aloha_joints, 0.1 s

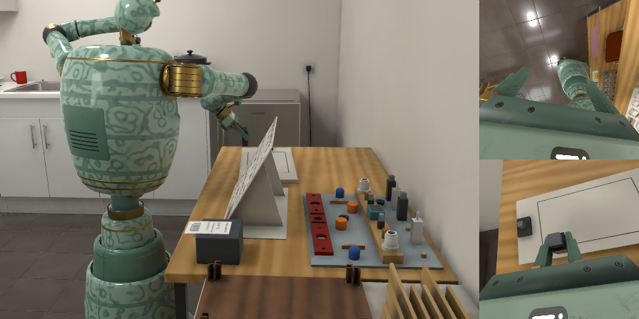R joints 89 12 -106 78 96 -125 -4, 571 -168 105, 33 -61 -72, -88 -47 0, 24. L joints 146 60 -116 115 158 -119 91, 394 296 369, 0 -1 -100, 0 -100 1, 110. Torso joints 328. Base. Camera -1197 -1188 609, 82 49 -28, 51 -86 -2
[2.544, 1.053, -2.024, 2.004, 2.753, -2.069, 1.584, 1.00, 1.548, 0.215, -1.851, 1.357, 1.675, -2.176, -0.077, 0.22, 0.328, 0.000, 0.000, 0.000]

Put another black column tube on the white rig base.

[2.544, 1.052, -2.023, 2.003, 2.753, -2.068, 1.585, 1.00, 1.548, 0.216, -1.850, 1.358, 1.674, -2.176, -0.078, 0.00, 0.328, 0.020, 0.010, 0.000]
